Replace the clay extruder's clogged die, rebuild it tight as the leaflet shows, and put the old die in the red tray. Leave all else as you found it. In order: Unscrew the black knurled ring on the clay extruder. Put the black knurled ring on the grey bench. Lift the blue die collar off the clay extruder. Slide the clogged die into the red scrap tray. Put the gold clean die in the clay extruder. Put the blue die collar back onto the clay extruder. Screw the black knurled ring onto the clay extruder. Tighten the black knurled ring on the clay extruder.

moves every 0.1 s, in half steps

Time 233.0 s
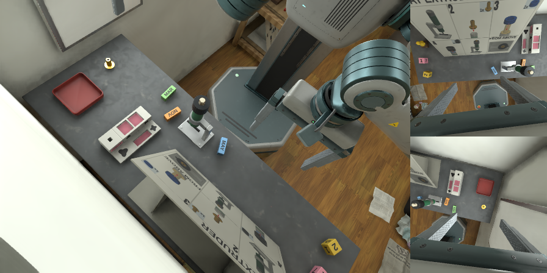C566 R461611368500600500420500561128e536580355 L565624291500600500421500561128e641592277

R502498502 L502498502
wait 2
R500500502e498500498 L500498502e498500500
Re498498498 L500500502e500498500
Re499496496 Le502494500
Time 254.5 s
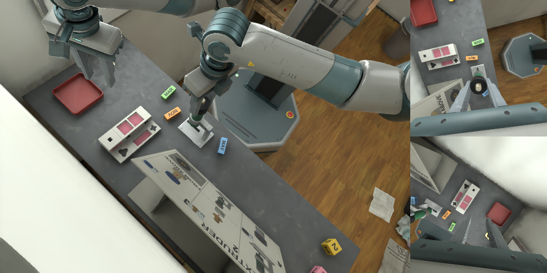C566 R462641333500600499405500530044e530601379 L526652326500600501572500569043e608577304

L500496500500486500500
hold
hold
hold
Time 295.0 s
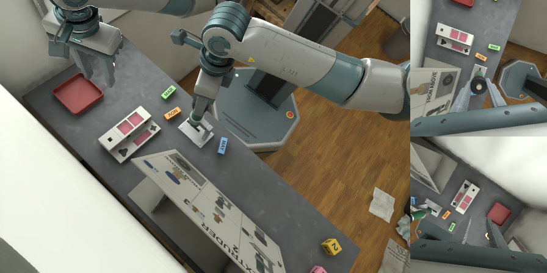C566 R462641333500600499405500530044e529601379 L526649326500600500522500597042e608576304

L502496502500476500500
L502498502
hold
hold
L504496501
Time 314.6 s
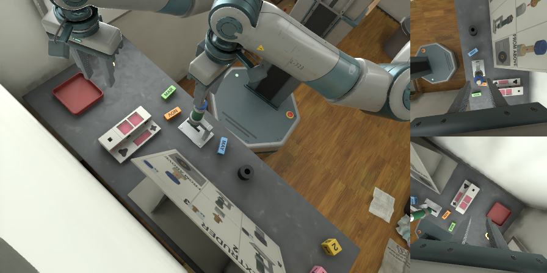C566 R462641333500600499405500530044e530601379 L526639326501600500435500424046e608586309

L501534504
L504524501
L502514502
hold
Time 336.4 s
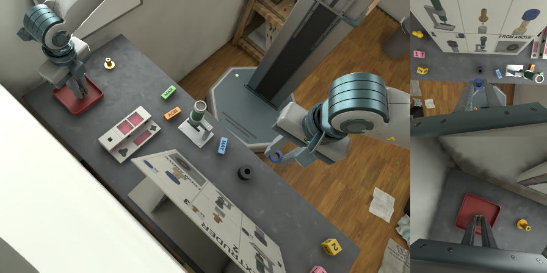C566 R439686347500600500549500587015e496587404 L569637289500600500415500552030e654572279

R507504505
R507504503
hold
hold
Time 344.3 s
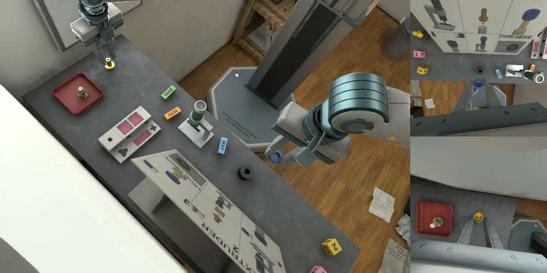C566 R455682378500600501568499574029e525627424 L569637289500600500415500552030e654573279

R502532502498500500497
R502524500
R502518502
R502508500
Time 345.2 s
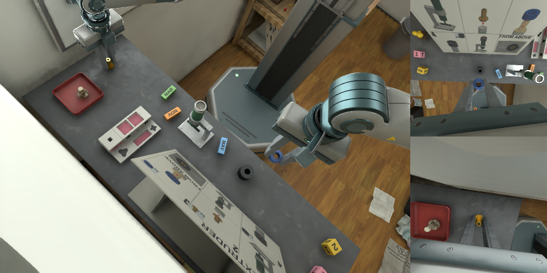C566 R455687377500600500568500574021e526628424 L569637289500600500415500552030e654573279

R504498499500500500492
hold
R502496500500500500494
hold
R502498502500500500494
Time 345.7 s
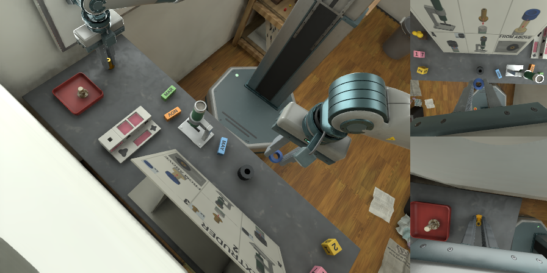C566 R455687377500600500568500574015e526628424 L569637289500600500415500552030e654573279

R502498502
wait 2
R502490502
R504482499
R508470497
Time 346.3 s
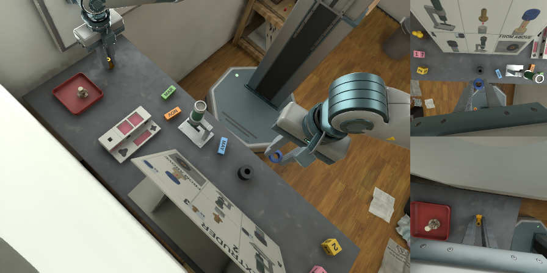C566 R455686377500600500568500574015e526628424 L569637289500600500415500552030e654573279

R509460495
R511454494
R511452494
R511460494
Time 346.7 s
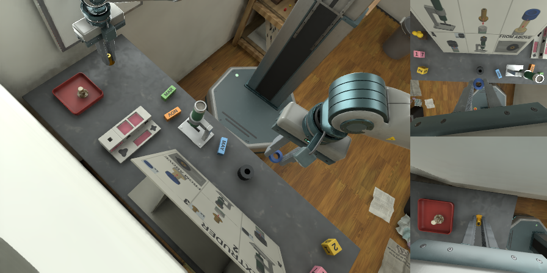C566 R456680376500600500568500574015e526628423 L569637289500600500415500552030e654573279

R509468495
hold
hold
R502496502
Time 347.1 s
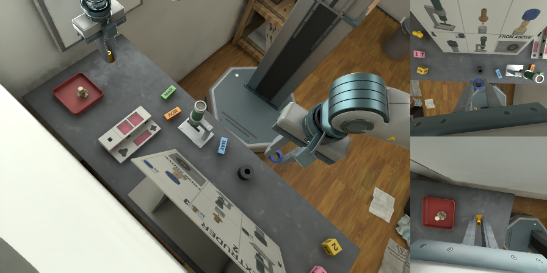C566 R457676375500600500567500574015e526627422 L569637289500600500415500552030e654573279

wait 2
R502496500
R501492494500498500500
R503484481500496500500e486488490
R505474465500494500500e481482485
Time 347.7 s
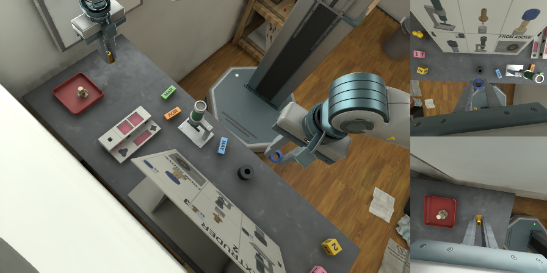C566 R457675374500600500567500574015e526627422 L569637289500600500415500552030e654573279

R508462448500492500500e474476478
R512452431500490500500e469468470
R519442416500486500500e466462463
R526434405498484500500e463456457
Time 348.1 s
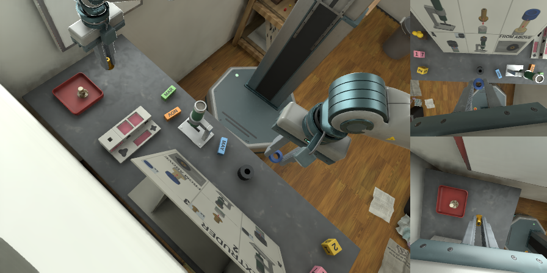C566 R459667362500600501562500579015e521623418 L569637289500600500415500552030e654573279

R537426395498480500500e462450453
R548422389498478500500e464446449
R561420385498476500500e465442447
R576422387498474498500e467442446
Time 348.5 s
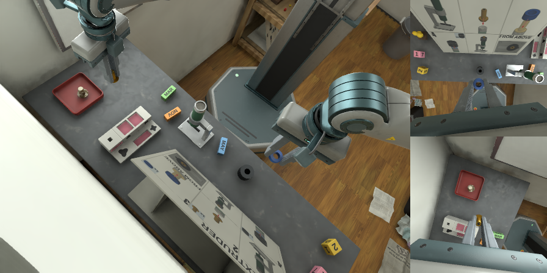C566 R467655343499600501551500586015e516615410 L569637289500600500415500552030e654572279

R584426398498474498500e469444454
R591434409500474498500e468446460
R599440420500472498500e471448466
R614446426500470498500e476450465
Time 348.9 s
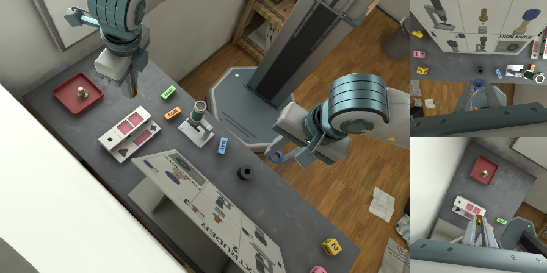C566 R482644327499600501537500593015e511606404 L569637289500600500415500552030e654573279

R634454435498466498500e485458468
R644464450498466498500e490466473
R639478473499468496500e488474486
R626492493499472496500e483478496
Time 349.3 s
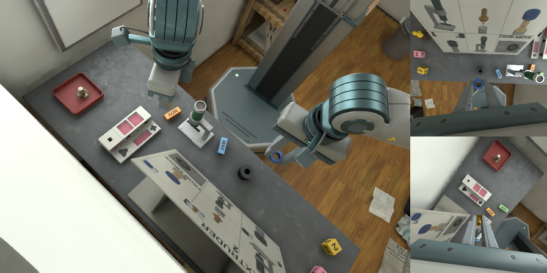C566 R505639319498600500519500598015e508600400 L569637289500600500415500552030e654572279

R609502510499474496500e479480505
R594508520499478496500e477482512
R579510526499482496500e478484514
R565512528500486498500e478486516
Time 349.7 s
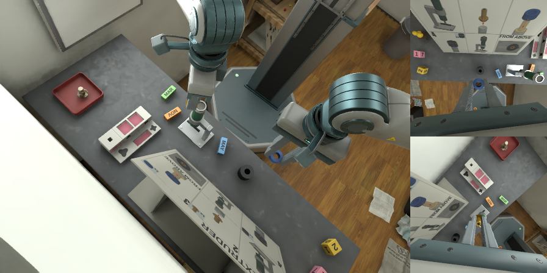C566 R520640322499600500507500600015e504598402 L569637289500600500415500552030e654572279

R551512529500490498500e482488513
R536510525e485490510
R523504517500496498500e491492505
hold
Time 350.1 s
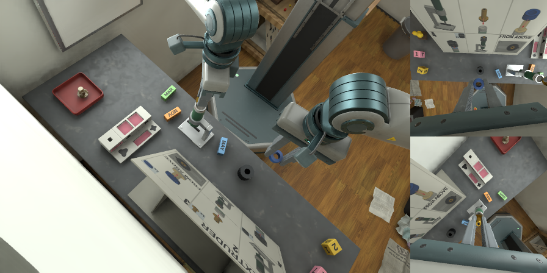C566 R526642326500600500503500600015e501596405 L569637289500600500415500552030e654573279

hold
hold
R501502504
R503506504e496492499
R503512504e492486499
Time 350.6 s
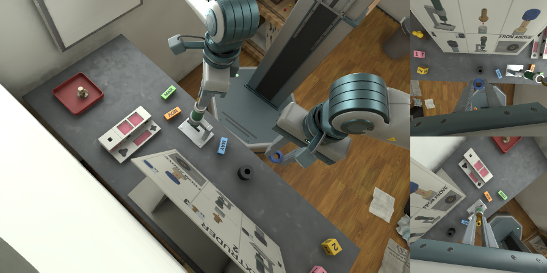C566 R526643326500600500502500600015e501596405 L569637289500600500415500552030e654573279

R500512502e490482498
R500512502e490484500
R500512502e491486497
Re493490497
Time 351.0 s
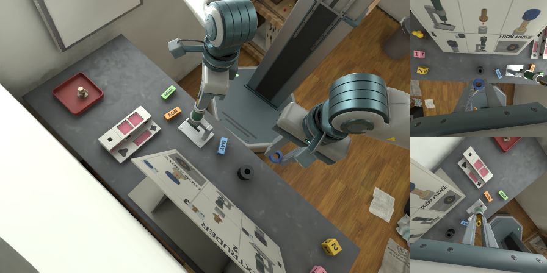C566 R526645326500600500502500600015e499593405 L569637289500600500415500552030e654572279

hold
hold
R503498504
hold
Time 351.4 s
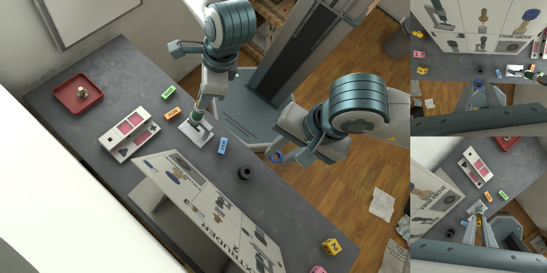C566 R526646326500600500502500600015e498592405 L569637289500600500415500552030e654573279

hold
R500500502
R500504502
hold
R500504502
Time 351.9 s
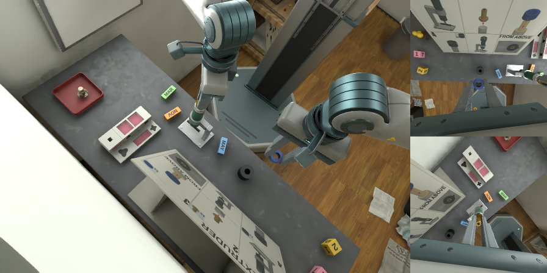C566 R526646326500600500502500600015e499593406 L569637289500600500415500552030e654573279

R500504502
R500504502
R500506502
R500506502
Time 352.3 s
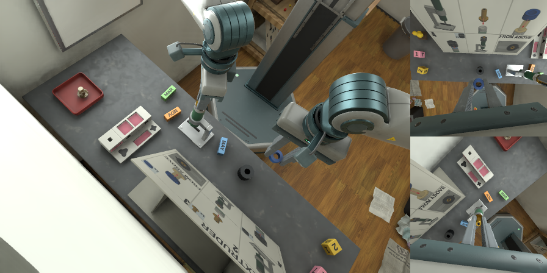C566 R526647326500600500502500600015e499593406 L569637289500600500415500552030e654573279

R500506502
R502506502
R502504502
R502504502
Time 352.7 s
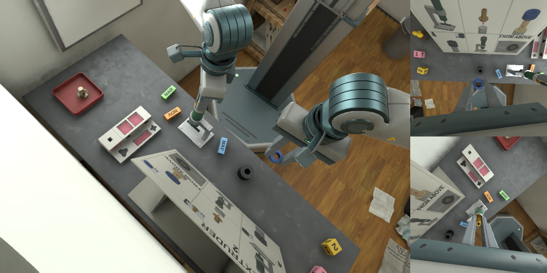C566 R526649326500600500502500600015e499594406 L569637289500600500415500552030e654573279

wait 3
R502502502
R502504502
R502506502500500500500
hold
hold
R502504502
R503502504500500500519
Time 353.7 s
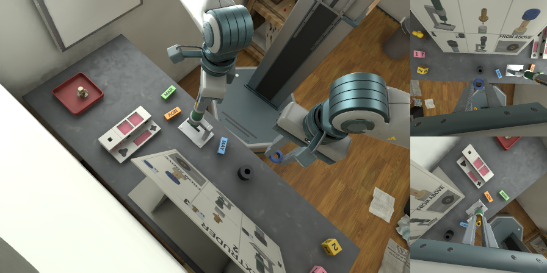C566 R526649326500600500502500600015e499594406 L569637289500600500415500552030e653573279

hold
hold
hold
R500496502
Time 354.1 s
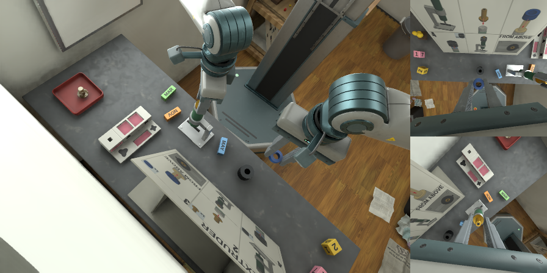C566 R526649326500600500502500600034e499594406 L569637289500600500415500552030e654573279

R500494502
R500490502
R500484502
R500476502
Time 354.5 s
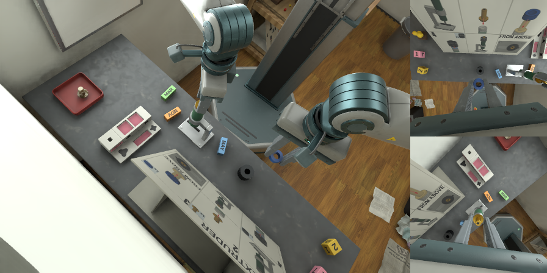C566 R526648326500600500502500600034e499594406 L569637289500600500415500552030e654573279

R500468502e488472490
R502462502e480456489
R502454502500498500500e478450487
R498448502500494500500e476446488
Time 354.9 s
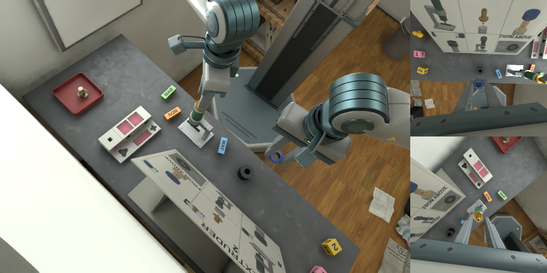C566 R526643326499600500502500600034e496588405 L569637289500600500415500552030e654572279

R484448498500486500500e474442490
R465456493500478500500e474442492
R443472486500470498500
R431490482500464498500
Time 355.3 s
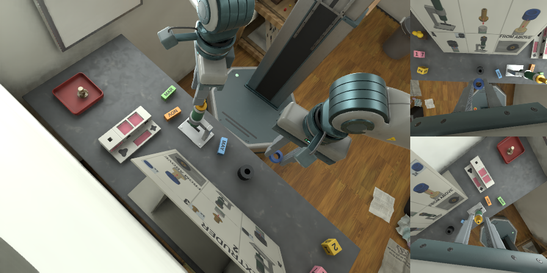C566 R520635325500600500489500599034e492579404 L569637289500600500415500552030e654572279

R422500482500460500500
R422504482500458500500
R420506482500456500500
R422506480500456500500
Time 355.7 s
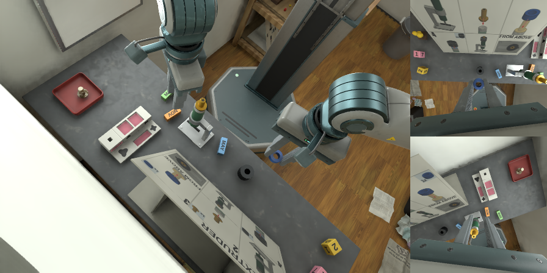C566 R508636321500600500468500595034e490575405 L569637289500600500415500552030e654572279

R420510482498456502500
R421510486498458502500
R422508492498458502500
R423506498500458500500
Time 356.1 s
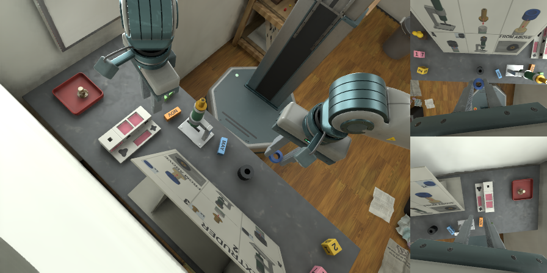C566 R493638318500600500443500582034e489572404 L569637289500600500415500552030e654572279

R422508504500458500500
R423510510498458502500
R424512516498458502500
R426514519498456502500
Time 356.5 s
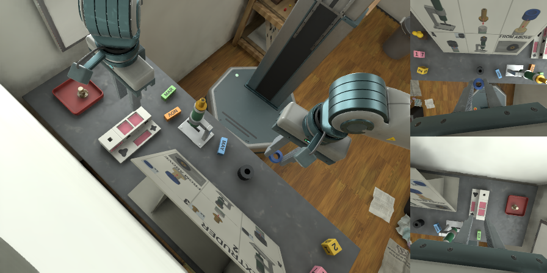C566 R479640320500600500424500565034e488570405 L569637289500600500415500552030e654572279

R432512521500456500500
R440510517500456502500
R448506516500458502500
R456506515498458502500
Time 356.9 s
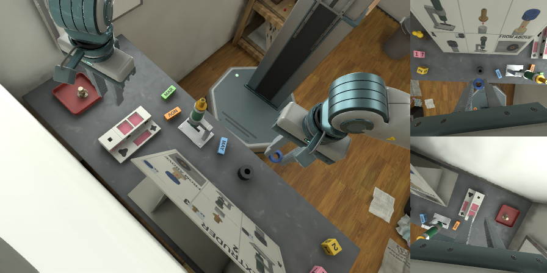C566 R469642323500600500410500544034e487569406 L569637289500600500415500552030e654572279

R466504513498462500500
R473502510498466500500
R483500509500474500500
R491498505500482502500
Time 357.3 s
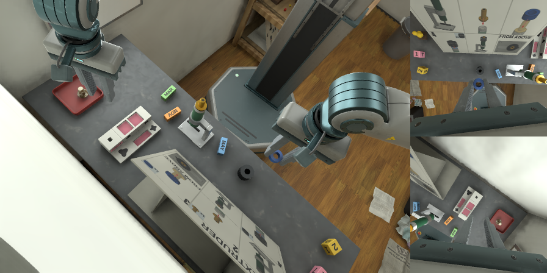C566 R464643324500600500404501526034e486569407 L569637289500600500415500552030e654572279

R496498503500490502500
R500498502
R502498502500498500500
hold
hold
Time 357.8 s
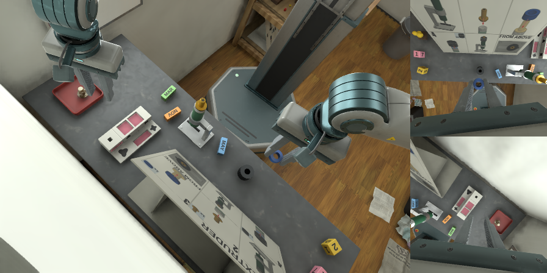C566 R464643324500600500403500523034e486568407 L569637289500600500415500552030e654572279

hold
L500498502500498500500
L497498505500494500500
L491498509500486500500
L484500515498478500500
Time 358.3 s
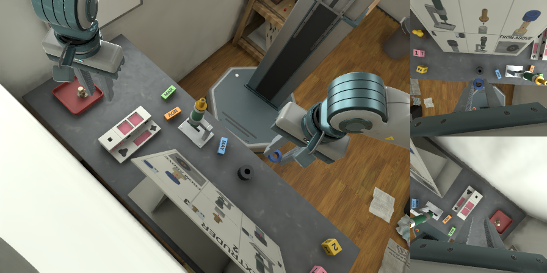C566 R464643324500600500403500523034e486568407 L568637289500600500413500550030e653573279

L477500522498472500500
L472500529500466500500
L467496535500464500500
L461496538500462500500
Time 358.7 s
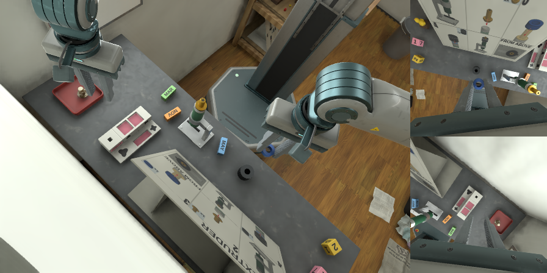C566 R464643324500600500403500523034e486568407 L564638293500600500406500533030e648575281

L456496543500462502500
L452498544500462502500
L448498546500462502500
L447496549500462500500
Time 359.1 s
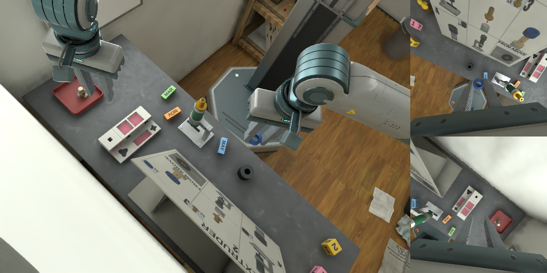C566 R464643324500600500403500523034e486568407 L555637300500600500401500511030e639577285

L445496551500462500500e434504530
L445494551498462500500
L445494551498462500500
L447492551498462502500
